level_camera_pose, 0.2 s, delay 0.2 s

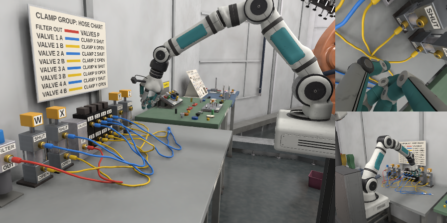R -100 227 1153, -31 93 20, 37 -7 93, 25, tips 0 -16 146, -20 6 93, 17 23 146, -10 13 147, 13 4 124. Base. Camera 393, 0 22 98, 100 -1 0
R475557538469593520537493593025t500500500i500500500m500500500r500500500l500500500 B500500500

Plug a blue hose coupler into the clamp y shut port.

R486562551474593527558492581024r501500500l500501498
